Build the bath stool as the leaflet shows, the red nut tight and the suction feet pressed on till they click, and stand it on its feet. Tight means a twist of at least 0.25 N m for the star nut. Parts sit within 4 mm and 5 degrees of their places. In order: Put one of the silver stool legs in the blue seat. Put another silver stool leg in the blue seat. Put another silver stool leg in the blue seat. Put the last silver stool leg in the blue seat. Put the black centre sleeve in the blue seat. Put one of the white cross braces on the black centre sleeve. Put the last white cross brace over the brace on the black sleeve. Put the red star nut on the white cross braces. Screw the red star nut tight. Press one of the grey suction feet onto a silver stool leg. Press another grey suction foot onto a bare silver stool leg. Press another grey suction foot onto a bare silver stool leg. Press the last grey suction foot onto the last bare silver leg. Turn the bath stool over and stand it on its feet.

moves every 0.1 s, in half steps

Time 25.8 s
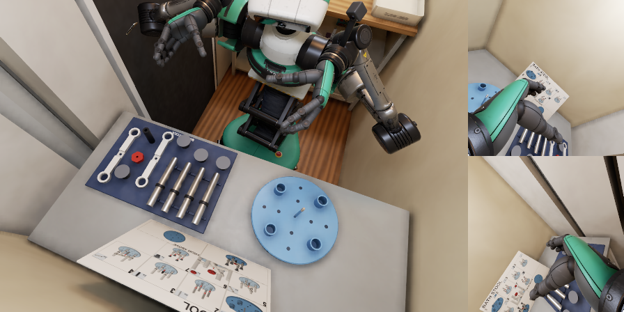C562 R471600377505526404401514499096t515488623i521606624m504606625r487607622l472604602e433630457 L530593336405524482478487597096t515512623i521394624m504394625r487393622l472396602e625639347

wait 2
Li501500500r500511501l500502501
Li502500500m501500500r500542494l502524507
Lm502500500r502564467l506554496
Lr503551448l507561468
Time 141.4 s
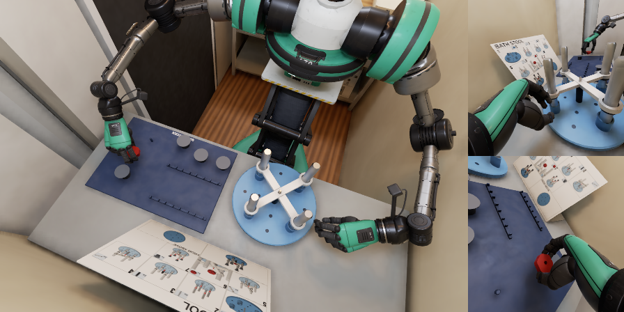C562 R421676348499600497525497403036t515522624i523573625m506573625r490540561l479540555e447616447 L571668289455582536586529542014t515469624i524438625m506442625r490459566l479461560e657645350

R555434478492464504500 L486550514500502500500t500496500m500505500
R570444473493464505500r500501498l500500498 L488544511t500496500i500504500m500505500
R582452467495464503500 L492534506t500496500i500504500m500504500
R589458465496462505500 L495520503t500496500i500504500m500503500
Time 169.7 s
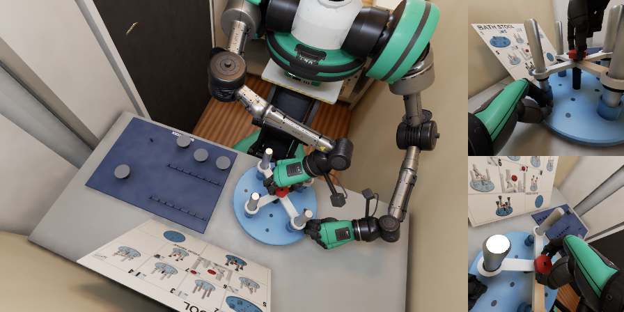C562 R543664311503600500400503498036t516520625i524572625m506571625r489542556l478542551e501605364 L567687292455582535586530541000t516455623i523449625m506452623r490457556l478458551e653652354

Rt501514497i498492499r500501500
hold
Rt501511498i499494499m500495499
R501502498503498500500t501504499i500498499m500498499
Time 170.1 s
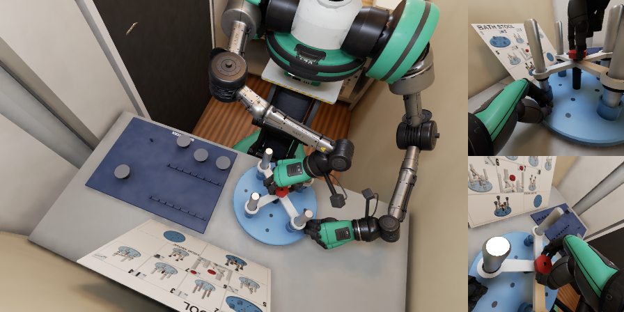C562 R543664311503600500400503499037t515520625i524572626m506572625r490543556l478542551e502605364 L567687292455582535586530541000t516455623i523449625m506452623r490457556l478458551e653652354

R501502498501494498500t501500500i501500500m500501500r500499500
R501500498500490500500t500499500i500501500m500501500
R501500498500484500500t500498500i500502500m500502500
R500502497498454499500t500498500i500502500m500502500
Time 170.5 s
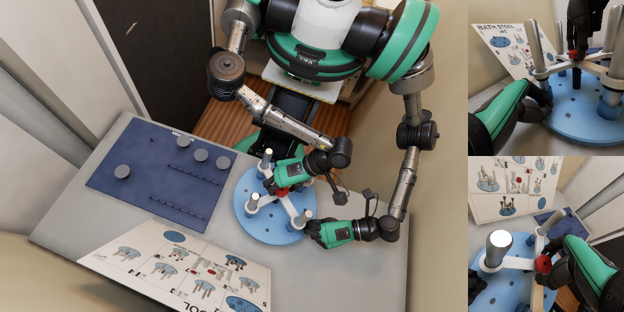C562 R543664311503600501401503488041t516518625i524574625m505574625r490542556l478542551e501605364 L567687292455582535586530541000t516455623i523449625m506452623r490457556l478458551e653652354

R498502499498418499500t500495500i500505500m500505500r500500501l500500501e437472515
R500500500497400500500t499492500i500509500m500509500r500499504l500498504
R500500500497398500500i499508500m501508500l500499503e423468529
R500502500497398500500r500499507l501498505
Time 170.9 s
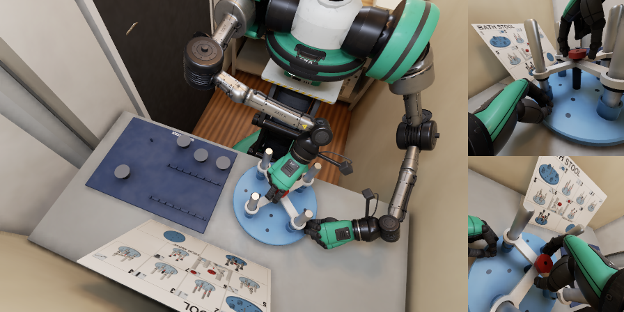C562 R543664311502600501434502425057t515510625i524583626m506583625r490541560l478540554e487599368 L567687292455582535586530541000t516455623i523449625m506452623r490457556l478458551e653652354

R501500498496396499500t500499500l501500503e419478544
R501500498497396497500r500499504l500500503
R500500497498396499500r500500502l500500502e430488549
R500500497497396497500r500500502
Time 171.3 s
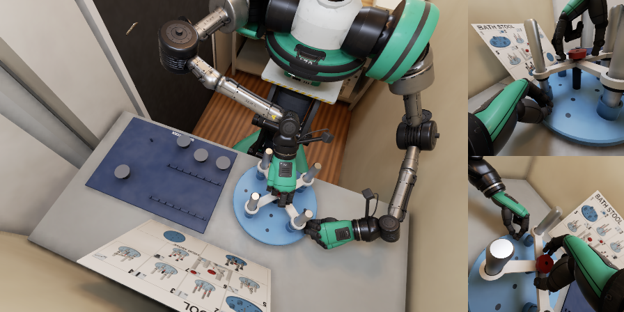C562 R544664312502600501505501400058t515510625i524583626m506583625r490540565l478540558e472595378 L567687292455582535586530541000t516455623i523449625m506452623r490457556l478458551e653652354

R500500497497398497500e459480536
R498500496497410497500l501500501
R498498496497424497500
R498500496497432497500
